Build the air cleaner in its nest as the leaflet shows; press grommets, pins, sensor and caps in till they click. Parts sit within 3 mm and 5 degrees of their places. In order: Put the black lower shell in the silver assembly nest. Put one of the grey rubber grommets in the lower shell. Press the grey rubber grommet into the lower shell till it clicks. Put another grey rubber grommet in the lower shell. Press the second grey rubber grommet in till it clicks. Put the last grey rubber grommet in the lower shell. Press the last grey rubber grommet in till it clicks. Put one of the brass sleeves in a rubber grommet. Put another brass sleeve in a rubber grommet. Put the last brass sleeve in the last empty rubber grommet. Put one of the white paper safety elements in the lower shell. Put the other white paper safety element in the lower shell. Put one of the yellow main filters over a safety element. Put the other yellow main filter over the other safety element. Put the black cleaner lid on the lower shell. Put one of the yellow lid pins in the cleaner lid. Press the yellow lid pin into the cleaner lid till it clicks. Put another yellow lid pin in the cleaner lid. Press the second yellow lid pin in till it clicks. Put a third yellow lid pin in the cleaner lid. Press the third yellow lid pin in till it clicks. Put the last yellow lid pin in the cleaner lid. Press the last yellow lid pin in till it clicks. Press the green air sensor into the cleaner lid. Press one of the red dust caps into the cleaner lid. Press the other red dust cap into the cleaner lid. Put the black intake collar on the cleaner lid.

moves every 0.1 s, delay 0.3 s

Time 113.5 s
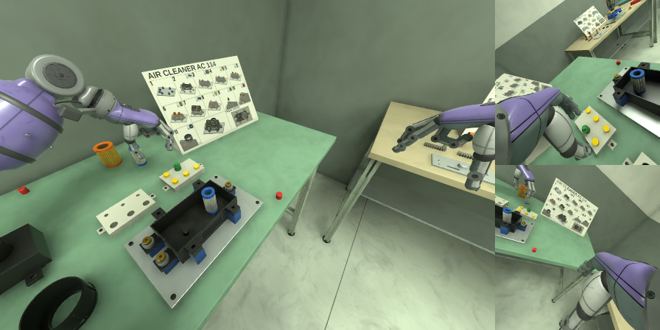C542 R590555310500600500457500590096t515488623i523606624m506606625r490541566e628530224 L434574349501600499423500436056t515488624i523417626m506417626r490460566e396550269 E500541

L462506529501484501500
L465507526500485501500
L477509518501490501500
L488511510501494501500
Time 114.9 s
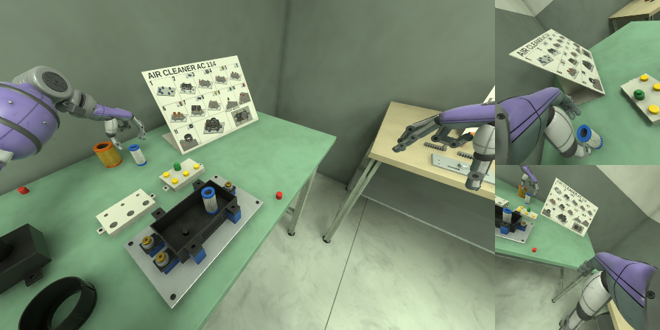C542 R590555310500600500457500590096t515488623i523606624m506606625r490541566e628530224 L407581368500600500453500412056t515488624i523417626m506417626r490460566e402546277 E500541

L500515501
L500510500
hold
hold
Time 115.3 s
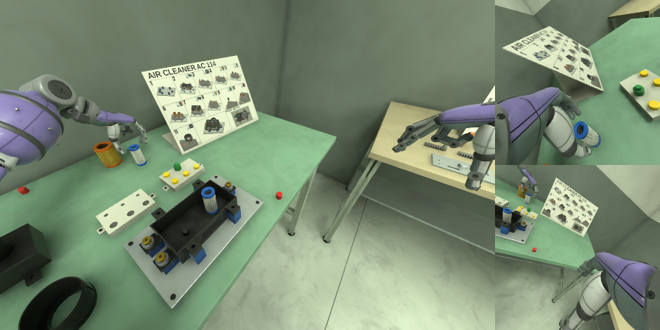C542 R590555310500600500457500590096t515488623i523606624m506606625r490541566e628530224 L407587369500600500453500412056t515488624i523417626m506417626r490460566e403549276 E500541

hold
Lt500494500i500504500m500505500
hold
Li500504500m500505500
Lt500496500i500505500m500506500
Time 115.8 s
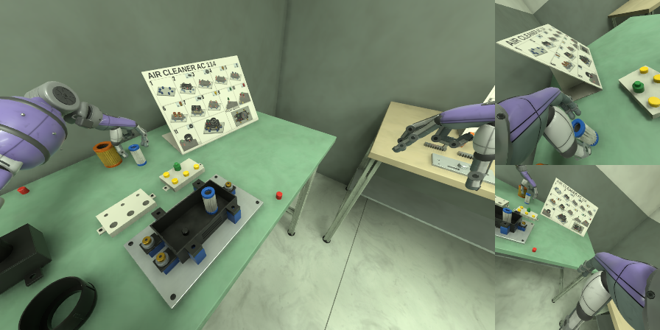C542 R590555310500600500457500590096t515488623i523606624m506606625r490541566e628530224 L407588368500600500453500412056t515488624i523417626m506417626r490460566e403550276 E500541

Lt500496500i500505500m500506500
Li500506500m500506500
Lt499496500i500506500m500506500
Lt499496500i500506500m500506500
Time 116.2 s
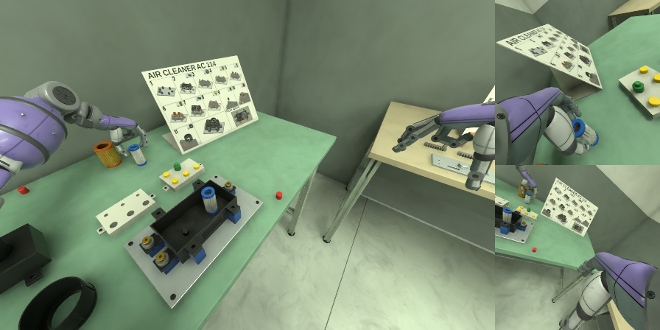C542 R590555310500600500457500590096t515488623i523606624m506606625r490541566e628530224 L407588368500600500453500412042t516482625i523423626m506425626r490460566e403550276 E500541

Lt500496500i500506500m500506500
Lt500495500i500507500m500506500
Lt500498500i500507500m500501500
Lt500500499i500507499
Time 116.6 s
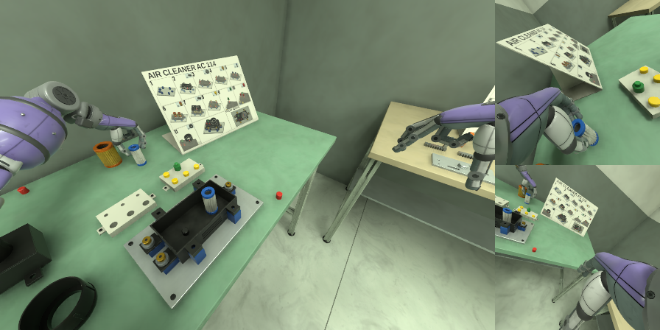C542 R590555310500600500457500590096t515488623i523606624m506606625r490541566e628530224 L407588368500600500453500412030t515477625i523431626m506432626r490460566e403550276 E500541

Lt501492498i500503498m500504498r500500499
Lt502484497i499505498m500508497r500500497
Lt501487498i499503499m500506498
Lt501487497i499505499r500500497
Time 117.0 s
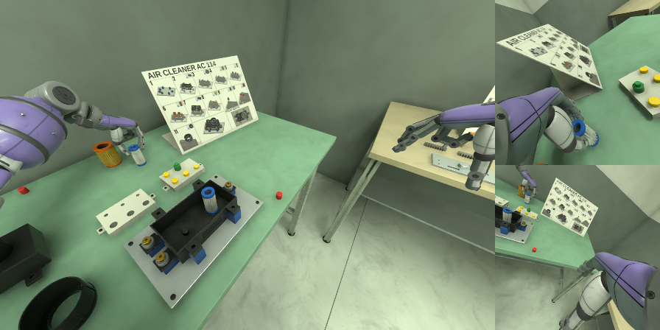C542 R590555310500600500457500590096t515488623i523606624m506606625r490541566e628530224 L407588368500600500453500412027t515478625i524437626m506434626r490460566e403550276 E500541

L502495498500501500500t501487497i499506498m499507498r500500497
L505486495500505500500
L512481486500509500500r500500497
L523483473500513499500m500507497
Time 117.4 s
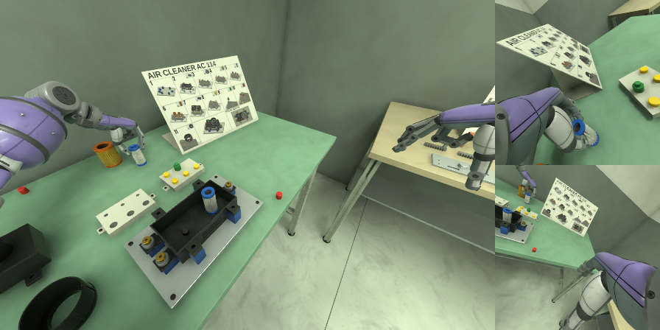C542 R590555310500600500457500590096t515488623i523606624m506606625r490541566e628530224 L407588368500600500453500412025t515475624i524435626m507435626r490460563e402550276 E500541

L531488463500516499500t501486497i499507498m500508497r500499497e478504476
L533490461500517500500t501485496i499508498r500499497
L533490461499517500500t501483496m500509497
L534490461499518499500t501482495i499509498m500509496r500499498
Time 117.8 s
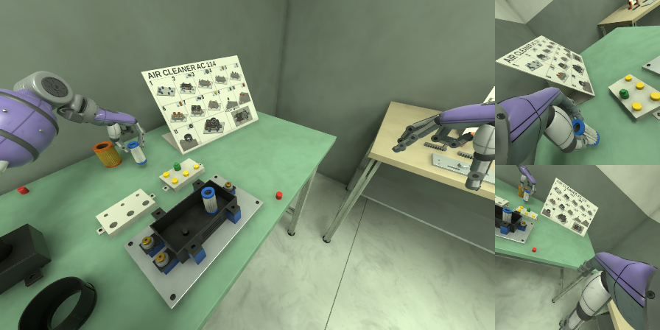C542 R590555310500600500457500590096t515488623i523606624m506606625r490541566e628530224 L414581360500600501440500420025t515475624i524436625m506435626r490460559e396550269 E500541

L535490460499518499500
L534490461499517499500r500498499
L534490460499518499500
L534489460499518499500
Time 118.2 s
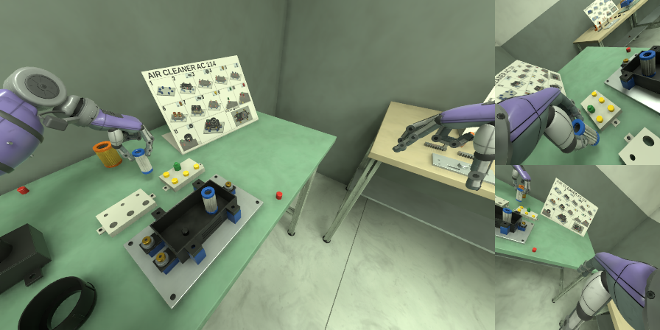C542 R590555310500600500457500590096t515488623i523606624m506606625r490541566e628530224 L429577343499600501422500438024t515475624i524436626m507435625r490458556e390551261 E500541

L534489460499518500500
L534489461499518500500e498496498
L534490461499518499500
L534490461499517499500
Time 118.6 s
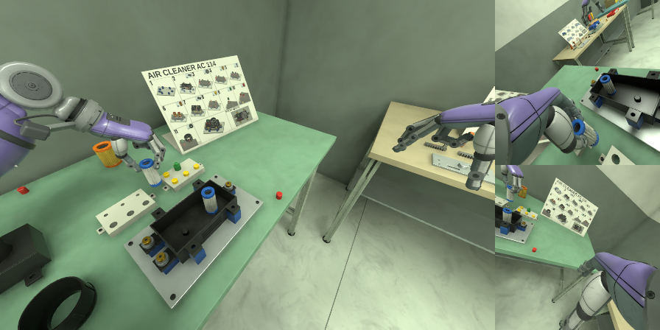C542 R590555310500600500457500590096t515488623i523606624m506606625r490541566e628530224 L443572326500600501408500460024t515475624i524436626m507435625r490456555e388550258 E500541

L533492462499517499500
L530496465499516500500
L524503473499514500500
L513512486499510499500t502485496i499507498m499508497
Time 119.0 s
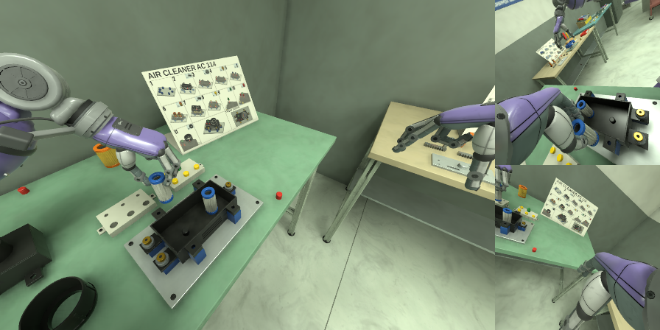C542 R590555310500600500457500590096t515488623i523606624m506606625r490541566e628530224 L458568309500600501401500485024t515475624i524436626m507435625r490456555e389550259 E500541

L505513495499506499500t502486497i499506498
Lt502487497m499507498
L500501500500501500500t501487497
L500500500
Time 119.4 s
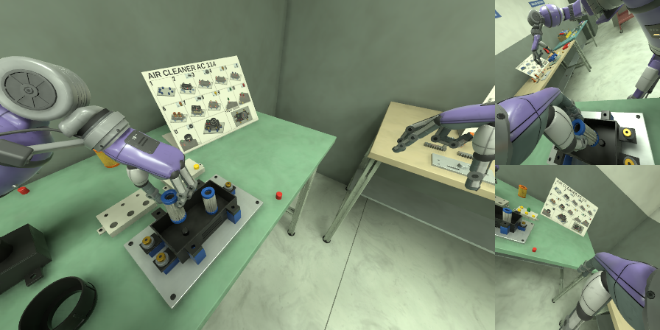C542 R590555310500600500457500590096t515488623i523606624m506606625r490541566e628530224 L466571300500600500400500503024t515475624i524436626m506435625r490456555e391553261 E500541

hold
hold
hold
hold
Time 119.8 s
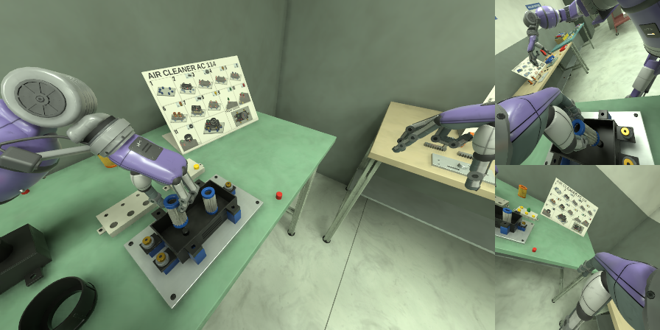C542 R590555310500600500457500590096t515488623i523606624m506606625r490541566e628530224 L466571299500600500400500505025t516475624i524436625m506435626r490456555e391553261 E500541

L500509500
L499518500501500500500
L499521501
L499518501
L500515500
L500512500
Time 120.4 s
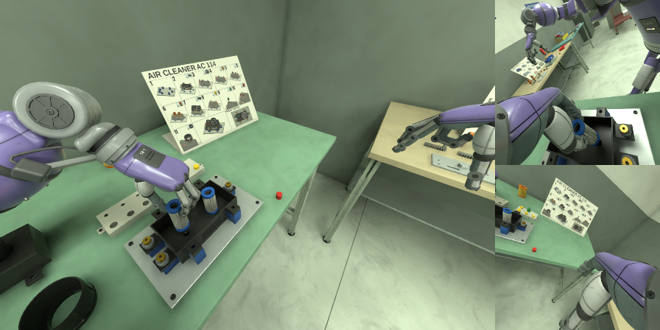C542 R590555310500600500457500590096t515488623i523606624m506606625r490541566e628530224 L466577300500600501400500505025t516475624i524436625m506435626r490456555e390555259 E500541

L500511500
L499510500
L500506500
L500502500
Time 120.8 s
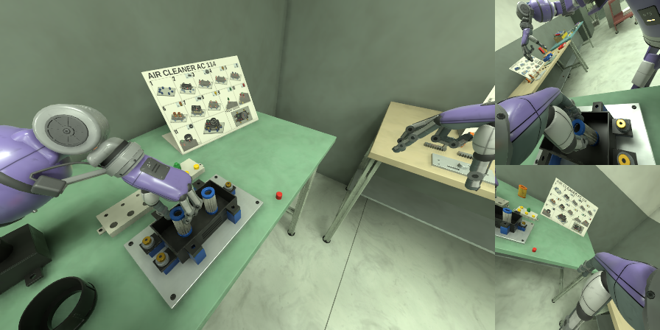C542 R590555310500600500457500590096t515488623i523606624m506606625r490541566e628530224 L466583300500600501400500505025t516475624i524436625m506435626r490456555e390557257 E500541

Lt500486497m500507497
Lt500484496i499507498m500508497
Lt500486497i499506498m500507497
Lt500484496i499507498m500508497
